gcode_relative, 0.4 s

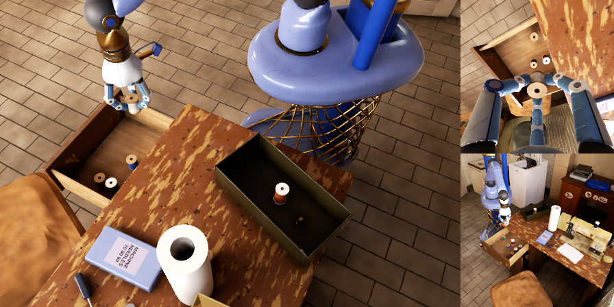R 575 154 279, 0 0 -100, 17 99 0, 27, tips 0 -21 146, 19 11 146, -19 11 146. Camera 521 802 978, -16 -52 -84, -96 29 0

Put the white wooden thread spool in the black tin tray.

G91 G1 X-53.4 Y47.7 Z5.2 A-0.2 B-0.4 C2.5 S12.3
